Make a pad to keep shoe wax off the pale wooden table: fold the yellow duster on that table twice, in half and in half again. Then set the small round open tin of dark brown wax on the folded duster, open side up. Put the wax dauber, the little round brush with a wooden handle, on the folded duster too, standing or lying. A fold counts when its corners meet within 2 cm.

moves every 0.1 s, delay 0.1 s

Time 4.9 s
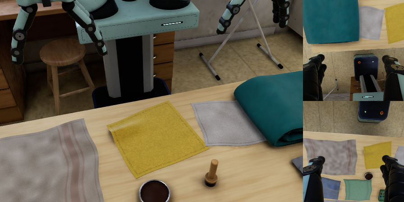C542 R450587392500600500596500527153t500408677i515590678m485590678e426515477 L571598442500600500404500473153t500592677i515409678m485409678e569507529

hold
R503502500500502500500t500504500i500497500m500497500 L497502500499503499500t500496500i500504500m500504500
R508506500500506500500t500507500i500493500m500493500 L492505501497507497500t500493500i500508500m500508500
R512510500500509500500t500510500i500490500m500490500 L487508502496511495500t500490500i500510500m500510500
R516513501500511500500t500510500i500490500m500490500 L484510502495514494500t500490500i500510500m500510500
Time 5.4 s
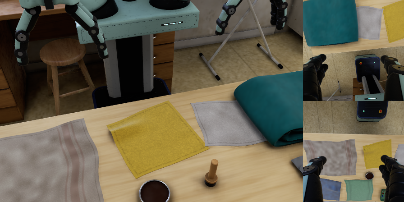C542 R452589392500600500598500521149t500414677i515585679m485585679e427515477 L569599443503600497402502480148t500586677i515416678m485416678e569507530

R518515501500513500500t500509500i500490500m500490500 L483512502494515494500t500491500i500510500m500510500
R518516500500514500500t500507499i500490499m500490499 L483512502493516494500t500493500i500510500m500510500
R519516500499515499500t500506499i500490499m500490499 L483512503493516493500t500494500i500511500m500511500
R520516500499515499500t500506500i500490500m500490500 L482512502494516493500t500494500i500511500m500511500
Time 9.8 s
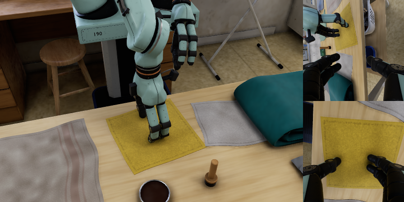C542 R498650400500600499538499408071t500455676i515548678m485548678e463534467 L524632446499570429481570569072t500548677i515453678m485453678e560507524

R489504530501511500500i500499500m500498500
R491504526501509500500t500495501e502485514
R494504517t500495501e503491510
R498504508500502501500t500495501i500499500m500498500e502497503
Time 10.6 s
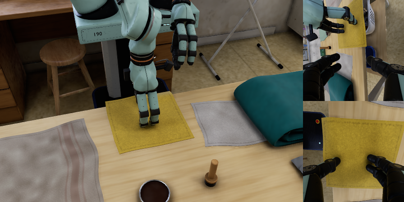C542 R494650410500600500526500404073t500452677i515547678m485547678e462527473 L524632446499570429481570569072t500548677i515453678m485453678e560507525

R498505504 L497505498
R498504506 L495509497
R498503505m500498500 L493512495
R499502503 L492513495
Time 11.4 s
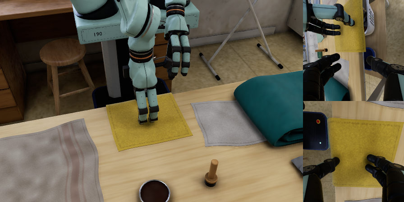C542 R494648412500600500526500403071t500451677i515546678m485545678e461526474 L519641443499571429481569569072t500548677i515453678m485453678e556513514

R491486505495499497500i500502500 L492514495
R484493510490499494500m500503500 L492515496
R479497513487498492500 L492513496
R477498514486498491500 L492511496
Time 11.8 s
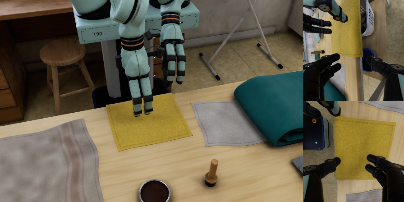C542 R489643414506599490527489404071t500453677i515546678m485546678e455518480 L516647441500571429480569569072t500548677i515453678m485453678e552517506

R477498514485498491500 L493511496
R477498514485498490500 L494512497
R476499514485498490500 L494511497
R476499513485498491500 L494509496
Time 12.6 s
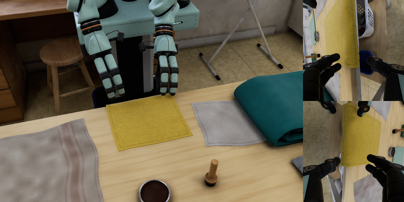C542 R471643424532581451523443421072t500452677i515546678m485546678e428506490 L511655438500571429481570569072t500548677i515453678m485453678e548526497

R494526505490499496500e498524465 L503501491
R498531502491500497500 L503501490
R502525494494500498500 L503500489
R505514486 L504500490
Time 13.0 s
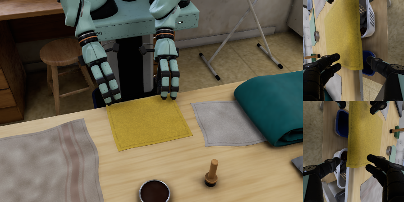C542 R469655425536572441520432430072t500452677i515546678m485546678e429517474 L512656433500571429480569569072t500548677i515453678m485453678e548527496

R506504481499500499500 L503499491
R505501480 L502499491
R504500486 L502500494
R502499494
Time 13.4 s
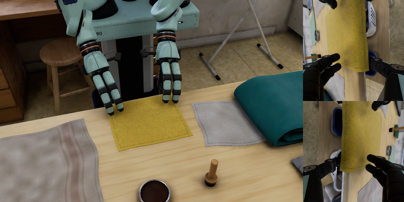C542 R471656418537571440519431430072t500452677i515546678m485546678e430520472 L513656429500571429481570569072t500548677i515453678m485453678e549527496

hold
hold
hold
hold
R500498502t500502500i500498500m500498500 L499498501t500498500i500502500m500502500
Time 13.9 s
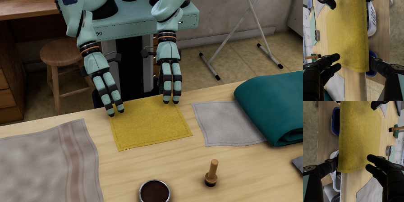C542 R471656417537571440519431430072t500452677i515546678m485546678e430520472 L513656429500570429481570569072t500548677i515453678m485453678e549527496

R499496503t500506500i500494500m500494500 L498496503t500494500i500506500m500506500
R498494505t500509500i500491500m500491500 L498494505t500491500i500509500m500509500
R498493506t500511500i500489500m500489500 L499493505t500489500i500511500m500511500
R499492506t500503500i500498500m500498500 L498492506t500497500i500502500m500502500
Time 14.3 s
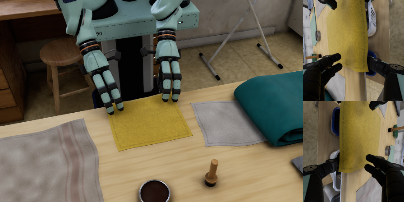C542 R471654419537571440519431430062t500457677i515542678m485541678e429518473 L512654430500570429480570569062t500543677i515458678m485458678e549526497

R499491506t500511498i500492499m500492499 L498491507t500489498i500508499m500508499
R498490505t500502500i500498500m500498500 L498490505t500498500i500502500m500502500
R499490503t500502500 L499490502t500497500i500504500m500504500
R500490499t500510498i500492499m500492499 L500490500t500493499i500506500m500506500
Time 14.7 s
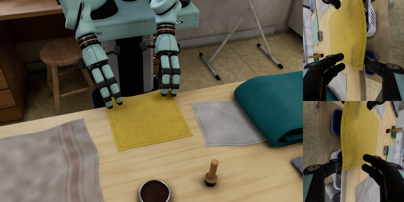C542 R470650421537571440519431430045t500467676i515534678m485534678e427515477 L512650433500570429480570569045t500533676i515466677m485466677e549523500

R501491498t500500501i500499500m500499500 L501491498t500500501i500500501m500500501
Rt500503500i500497500m500497500 L500494499t500498500i500501500m500501500
Rt500495501i500502501m500503501 Lt500504501i500499501m500499501e495497502
hold
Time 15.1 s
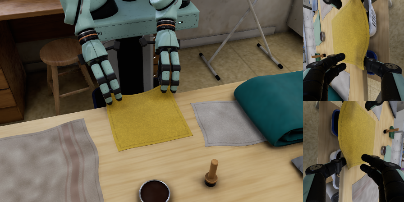C542 R470647421537571440519431430039t500469676i515531678m485531678e426512480 L512647432500570429481570569041t500532676i515468678m485468678e550520503

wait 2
Rt500499500
Rt500503500i500496500m500496500 Lt500497500i500504500m500504500
Rt500506500i500493500m500493500 L500501500t500493500i500508500m500508500
R500501500t500510500i500490500m500490500 Lt500490500i500511500m500511500
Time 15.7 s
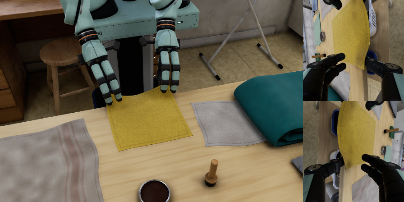C542 R470647421537571440519431430043t500467676i515532678m485532678e426513480 L512647432500570429481570569043t500533677i515468679m485468679e548520503

Rt500511500i500489500m500489500 L500501500t500489500i500512500m500512500
R500501500t500502500i500498500m500498500 L500501500t500495500i500506499m500506499
R500501500t500508497i500492497m500492497 L500502500t500495500i500505499m500505499
R500502500t500508498i500493498m500493498 Lt500497499i500503499m500503499
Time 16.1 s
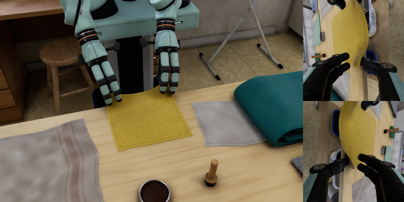C542 R470647421537571440519431430022t500477677i515521678m485522678e426513479 L512647433500571429481570569019t500522677i515481679m485481679e548520503

R500502500t500508498 L500502500t500495498i500504499m500504499
R500501500t500503499i500499500m500499500 L500502500t500495498i500504499m500504499
R500501500t500502499i500500501m500500501 L500502501
R499502500t500502500 L500502501
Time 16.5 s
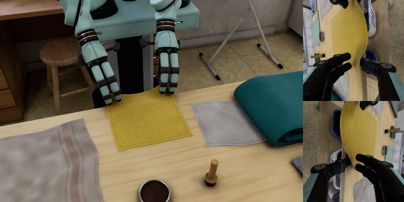C542 R470648421537571440519431430012t500481675i515515676m485516676e427513479 L512648433500571429480569569012t500519676i515485677m485485677e548521502

R499502501t500502500 L500502502t500497499
R500502501t500502500i500499500m500499500 L500502502i500501500m500501500
R500501501t500502500i500498500m500498500 Lt500498500
Rt500502500 Lt500498500i500502500m500502500
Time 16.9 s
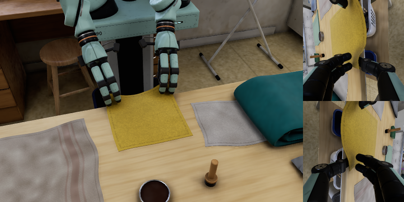C542 R470649422537571440519431430010t500483675i515515677m485516677e427514478 L512649434500570429481570569008t500517675i515486677m485486677e548521501

Rt500502500
Rt500499502i500502501m500502501
Rt500498502
Rt500510499i500492498m500492498 Lt500500501
Rt500512497 Li500499500m500499500
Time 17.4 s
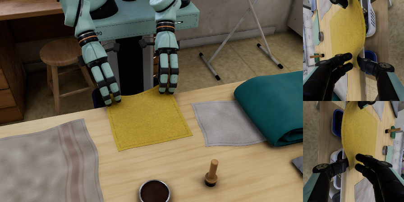C542 R470649422537571440519431430011t500482677i515515678m485516678e427514478 L512649434500571429481570569006t500516675i515488677m485488677e548521501

Rt500518495 Lt500501501
R501499498t500520493 Li500499501m500499501
Rt500521490
Rt500523488
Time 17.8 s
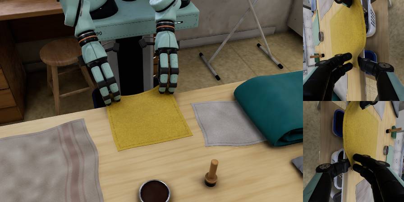C542 R469650423537572441519432430000t500489677i515508676m485508676e427514478 L512649434500570429481570569007t500516676i515487677m485487677e548521501

Rt500523486m500497499
Rt500523486
Rt500513491
Rt500500499 Lt500502500i500497500m500497500
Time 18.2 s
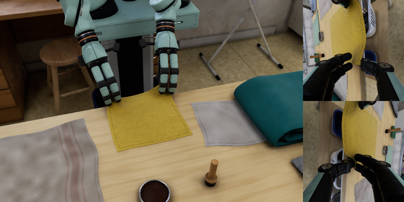C542 R470649422537571440519431430000t500499672i515512678m485513678e427514478 L512649434500571429481570569008t500517676i515486678m485486678e548521501

Rt500495502
Rt500495503
Rt500496503
hold
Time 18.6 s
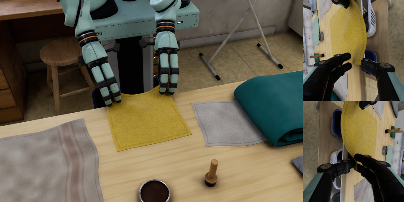C542 R470649422537571440519431430000t500494673i515510677m485510677e427514478 L512649434500570429480570569012t500518676i515484678m485484678e548521501

Lt500496500i500506500m500506500
Lt500489498i500510497m500510497
hold
Lt500487497
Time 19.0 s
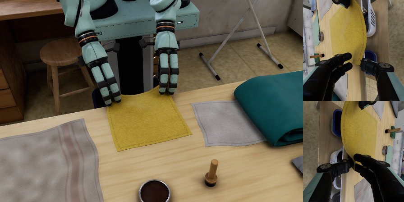C542 R470649422537571440519431430000t500493675i515509677m485509677e427514478 L512649434500571429481569569005t500516676i515488678m485488678e548521501

Lt500484494
Lt500481493
Lt500479491
Lt500484492
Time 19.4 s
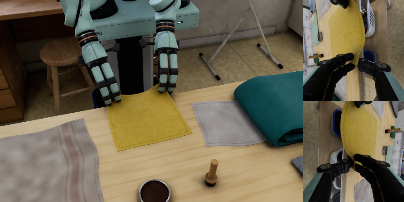C542 R470649422537571440519431430000t500493675i515509677m485509677e427514478 L511649434500571429480569569000t500506675i515490676m485493675e548521501

Lt500498498
Lt500503500
Lt500504501
hold
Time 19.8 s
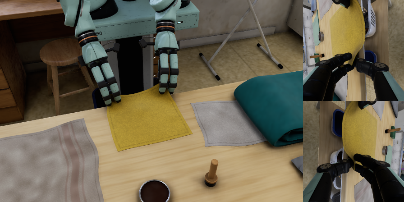C542 R470649422537571440519431430000t500493675i515509677m485509677e427514478 L512649434500570429481570569000t500505674i515488677m485492675e548521501

hold
L500500500
hold
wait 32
Le507504498
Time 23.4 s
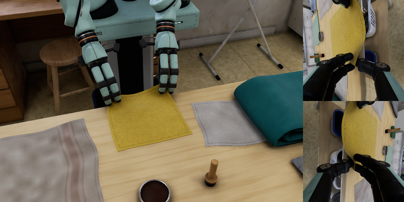C542 R470649422537571440519431430000t500493675i515509677m485509677e427514478 L512649434500570429481570569000t500508675i515491676m485493675e548521501

Le515507497
Le520510496
L500500500500500500500e520511495
Le520511495
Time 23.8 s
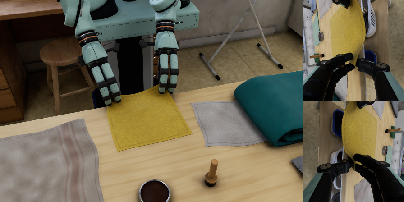C542 R470649422537571440519431430000t500493675i515509677m485509677e427514478 L512649434500571429480570569000t500508675i515491676m485493675e553524500

Le520512495
Le520513496
Le520514496
Le520514496
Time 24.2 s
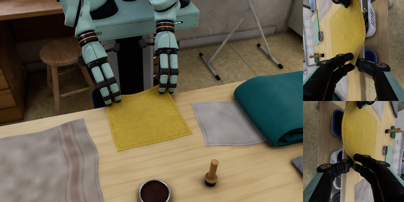C542 R470649422537571440519431430000t500493675i515509677m485509677e427514478 L512649434500571429480569569000t500508675i515491676m485493675e564530498

Le519515496
Le519516496
Le519517496
Le519518496
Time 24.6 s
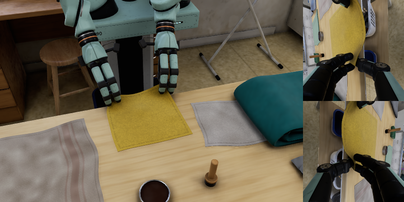C542 R470649422537571440519431430000t500493675i515509677m485509677e427514478 L512649434500571429480569569000t500508675i515491676m485493675e570534497

R501496497503500501500 L501496497503500501500
R502490493508500503500 L502490494508500502500e513495511
R503484491511500504500 L502486492511500503500e513491515
R503484491513500504500 L503485491512500504500e514493514
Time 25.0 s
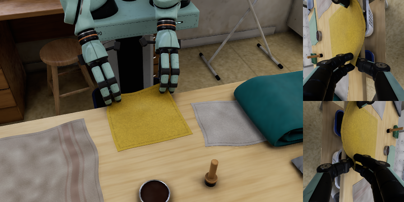C542 R470647420535576445521437426000t500492675i515509677m485508677e426512481 L512647432499576435479564574000t500508675i515491676m485493675e576537498

R503484490513500503500 L503485490513500504500e513496511
R503484488513500504500 L503484488513500504500e513500508
R503484487514500504500 L503485487513500504500e512506504
R505484486514500504500 L504485486514500504500e510509500
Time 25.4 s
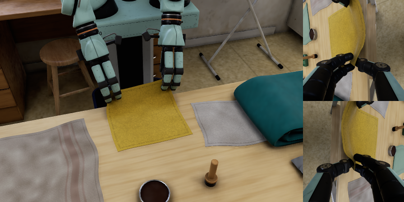C542 R471640416531586460524453415000t500492675i515509677m485508677e422508487 L513640428495586450476548584000t500508675i515491676m485493675e582535503

R505485483515500504500 L505486485515500504500e506509496
R506486482515500504500 L505486483515500505500e501509493
R506487481516500505500 L506487482515500505500t500499499e495509490
R506489481516500505500 L506488481515500504500e491512486
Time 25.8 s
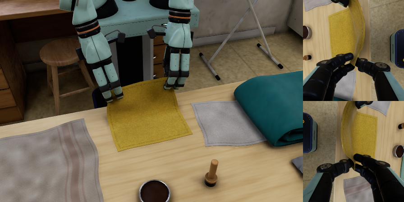C542 R474633408524595483527476407000t500492675i515509677m485508676e422512481 L516634421488595472473524593000t500509675i515491676m485493675e583540500

R507493478514500504500 L506492478513501504500e489516482
R509500474511500503500 L507500475511501504500e487521479
R510508471509500502500 L509507472509500503500e485524477
R509513471508500502500 L508511471508500502500e482527476
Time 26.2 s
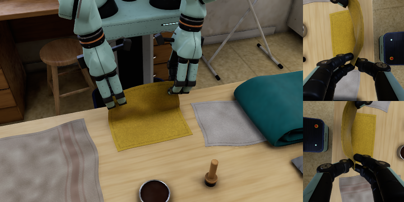C542 R477632399520598498527493404000t500492675i515509677m485508676e428519472 L518633412483598487473508596000t500509675i515492676m485493675e580546494

R507516474505500502500 L507515475506500501500
R506517480502500501500 L506517480503500501500
R505518485 L506518485
R504519488500500500500 L504519488
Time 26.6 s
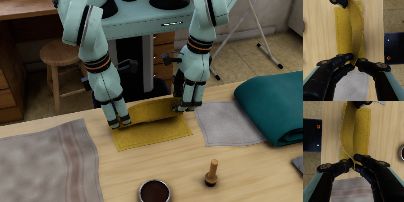C542 R480640389518598505527500404000t500492675i515509677m485508676e436534460 L521640402481598495473499596000t500509675i515492676m485493675e572558484

R503521489 L503520489
R503520489 L503519489
R503513493 L503513493
R501505497 L501506497
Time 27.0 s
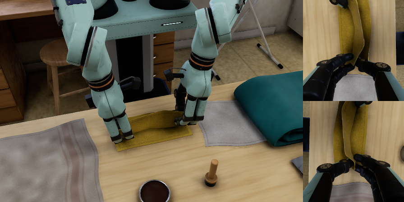C542 R481647385518598506528501404000t500492675i515509677m485508676e438541456 L522647398481598495473500596000t500509675i515492676m485493675e570563482

hold
hold
hold
hold
hold
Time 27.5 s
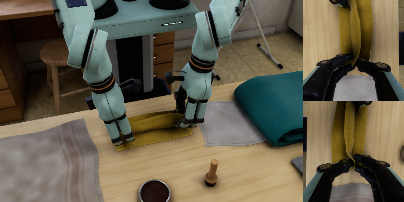C542 R481648384518598505527500404000t500492675i515509677m485508676e438542455 L522648398481598494473500596000t500509675i515492676m485493675e570564482

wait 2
R499497504 L499496504
R498494508 L498493508
R497494510 L497493510
R497497511 L496498511
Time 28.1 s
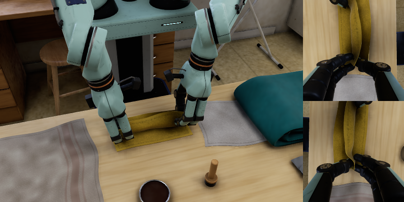C542 R480646387518598505527500404000t500492675i515509677m485508676e437538457 L522646400481598494473500596000t500509675i515492676m485493675e572561483

R498502508 L497503508
R499505505 L498505505
R499504502
L500502501
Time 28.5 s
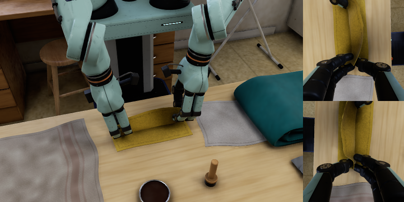C542 R480647389518598505527500404000t500492675i515509677m485508676e436537458 L521647403481598494473500596000t500509675i515492676m485493675e573560484

hold
hold
Rt500501499
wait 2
R499500498504500501500 L502500498505500501500
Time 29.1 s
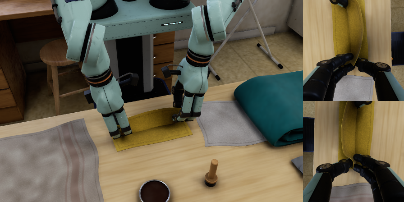C542 R479647390518598505527500404000t500491675i515508676m485508676e436537458 L521647403481598494473500596000t500509675i515492676m485493675e573560484

R499500496509500502500 L504500495509500502500
R498502494512500503500 L503501494511500503500
R497502494512500504500 L503501495512500503500
R497501495511500504500 L504500495512500503500
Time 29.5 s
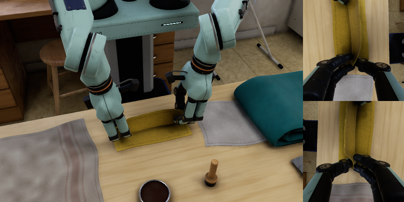C542 R479647388515597518527513405000t500491675i515508676m485508676e439544454 L522648401478597507473487595000t500509675i515492676m485493675e568565480

R498501496510500503500 L503500496510500503500
R499501497507500502500 L501500498507500502500
hold
hold
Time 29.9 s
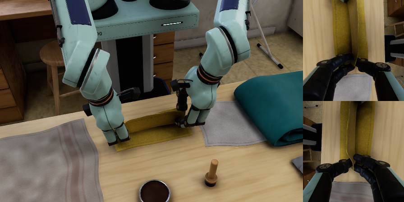C542 R478647387512595529526526407000t500491675i515508676m485507676e444558448 L523647400474595519473474593000t500509675i515492676m485494675e554575474

L501500500
hold
hold
hold
R500501499499500500500t500492502i500508502m500509502 L501500499498500499500t500509502i500492503m500489504
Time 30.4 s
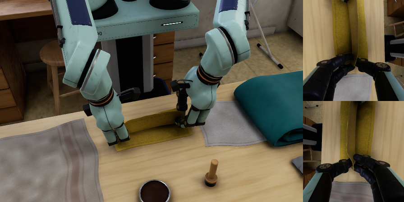C542 R478647387512595529526526407000t500491675i515508676m485507676e444558448 L523647400474595519473474593000t500509675i515492676m485494675e554575474

R500501498497500499500t500486502i500514502m500515503 L501501497496500499500t500515502i500487503m500484504
R501500497494500498500t500481502i500519502m500518502 L501500497494500499500t500518501i500482502m500482503
R501499496493500498500i500513501 L501500497493500498500m500487500
R502498495492500498500t500491500i500510500m500510500 L502498496492500497500t500509500i500490500m500490500
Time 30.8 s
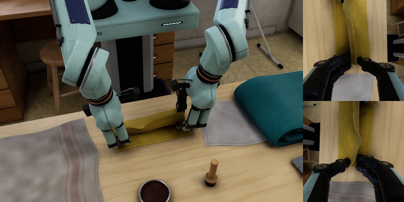C542 R478648386513596525527521406020t500478677i515520678m485520678e443555449 L523648399476596515473479594020t500522677i515480678m485480679e558572476

R502499495491500498500t500493500i500508500m500509500 L501498495492500498500t500508500i500491500m500491500e517491507
R502498495492500497500t500491500i500510500m500510500 L502498494492500498500t500510500i500490500m500490500
R502498494493500497500t500490500i500511500m500511500 L502499494492500498500t500511500i500489500m500489500
R502498493493500498500t500489500i500511500m500511500 L502498493493500498500t500511500i500489500m500488500
